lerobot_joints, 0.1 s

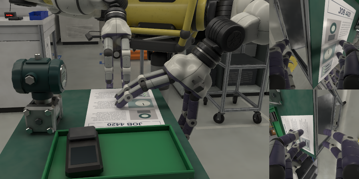R joints 102 20 -93 113 -112 73 71, 682 71 988, 50 27 -82, -72 -39 -57, 80, tips 29 -55 234, 29 51 233, -29 51 233, -29 -51 234. L joints 111 52 -117 105 -68 40 -20, 772 233 917, 29 -55 -79, 37 -69 62, 202, tips 29 117 234, 29 -117 235, -29 -117 235, -29 117 234. Torso joints 565. Camera 1514 500 1309, -86 -37 -35, -40 92 0
{"right_j1.pos": 102.1, "right_j2.pos": 19.7, "right_j3.pos": -92.7, "right_j4.pos": 113.4, "right_j5.pos": -111.7, "right_j6.pos": 73.2, "right_j7.pos": 70.9, "right_grip.pos": 40, "right_thumb_x.pos": 29.5, "right_thumb_y.pos": -54.9, "right_thumb_z.pos": 233.8, "right_index_x.pos": 29.5, "right_index_y.pos": 50.8, "right_index_z.pos": 233.4, "right_middle_x.pos": -29.5, "right_middle_y.pos": 50.8, "right_middle_z.pos": 233.4, "right_ring_x.pos": -29.5, "right_ring_y.pos": -51.0, "right_ring_z.pos": 233.5, "left_j1.pos": 110.7, "left_j2.pos": 52.0, "left_j3.pos": -117.4, "left_j4.pos": 104.9, "left_j5.pos": -67.5, "left_j6.pos": 39.8, "left_j7.pos": -20.3, "left_grip.pos": 100, "left_thumb_x.pos": 29.5, "left_thumb_y.pos": 117.3, "left_thumb_z.pos": 234.4, "left_index_x.pos": 29.5, "left_index_y.pos": -116.8, "left_index_z.pos": 234.5, "left_middle_x.pos": -29.5, "left_middle_y.pos": -116.8, "left_middle_z.pos": 234.5, "left_ring_x.pos": -29.5, "left_ring_y.pos": 117.1, "left_ring_z.pos": 234.4, "t1.pos": 565.3}

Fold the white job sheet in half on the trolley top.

{"right_j1.pos": 102.0, "right_j2.pos": 19.6, "right_j3.pos": -92.8, "right_j4.pos": 113.6, "right_j5.pos": -112.0, "right_j6.pos": 73.3, "right_j7.pos": 71.3, "right_grip.pos": 38, "right_thumb_x.pos": 29.5, "right_thumb_y.pos": -55.9, "right_thumb_z.pos": 234.8, "right_index_x.pos": 29.5, "right_index_y.pos": 52.8, "right_index_z.pos": 234.4, "right_middle_x.pos": -29.5, "right_middle_y.pos": 52.8, "right_middle_z.pos": 234.4, "right_ring_x.pos": -29.5, "right_ring_y.pos": -52.0, "right_ring_z.pos": 234.5, "left_j1.pos": 111.6, "left_j2.pos": 52.9, "left_j3.pos": -118.1, "left_j4.pos": 107.8, "left_j5.pos": -69.6, "left_j6.pos": 39.1, "left_j7.pos": -17.6, "left_grip.pos": 100, "left_thumb_x.pos": 29.5, "left_thumb_y.pos": 116.8, "left_thumb_z.pos": 234.5, "left_index_x.pos": 29.5, "left_index_y.pos": -116.8, "left_index_z.pos": 234.5, "left_middle_x.pos": -29.5, "left_middle_y.pos": -116.8, "left_middle_z.pos": 234.5, "left_ring_x.pos": -29.5, "left_ring_y.pos": 116.8, "left_ring_z.pos": 234.5, "t1.pos": 565.3}
